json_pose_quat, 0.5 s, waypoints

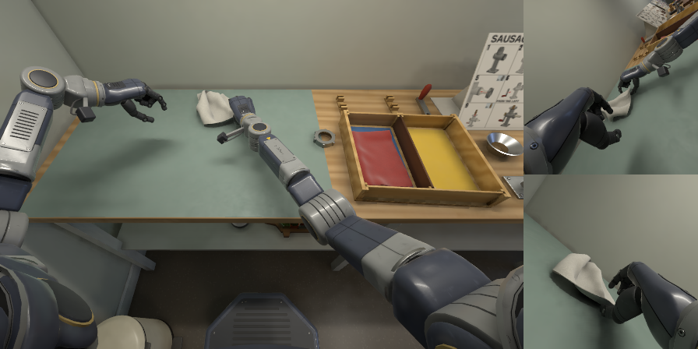R 762 105 890, 62 25 -74, 69 28 67, 21, tips 15 22 124, 15 72 125, 6 44 74, -10 40 66, -21 39 59. L 624 310 1004, 24 -29 -93, -60 71 -38, 21, tips 14 -22 124, 15 -72 125, 6 -43 74, -10 -40 66, -22 -39 60. Base. Head 0 55. Camera 106 2 1431, 57 0 -82, 0 -100 0
{"right": {"position": [0.762, 0.105, 0.890], "rotation": [0.199, 0.523, 0.774, 0.296], "gripper": 0.021, "thumb": [0.015, 0.022, 0.124], "index": [0.015, 0.072, 0.125], "middle": [0.006, 0.044, 0.074], "ring": [-0.010, 0.040, 0.066], "little": [-0.021, 0.039, 0.059]}, "left": {"position": [0.624, 0.310, 1.004], "rotation": [0.064, -0.337, 0.922, -0.181], "gripper": 0.021, "thumb": [0.014, -0.022, 0.124], "index": [0.015, -0.072, 0.125], "middle": [0.006, -0.043, 0.074], "ring": [-0.010, -0.040, 0.066], "little": [-0.022, -0.039, 0.060]}, "base": [0.000, 0.000, 0.000], "head": [0.000, 0.958]}

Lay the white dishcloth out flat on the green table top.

{"right": {"position": [0.774, 0.086, 0.890], "gripper": 0.024, "thumb": [0.014, 0.019, 0.125], "ring": [-0.010, 0.041, 0.065]}, "left": {"gripper": 0.020, "thumb": [0.015, -0.022, 0.124], "middle": [0.006, -0.043, 0.075], "ring": [-0.010, -0.040, 0.067], "little": [-0.021, -0.039, 0.059]}}
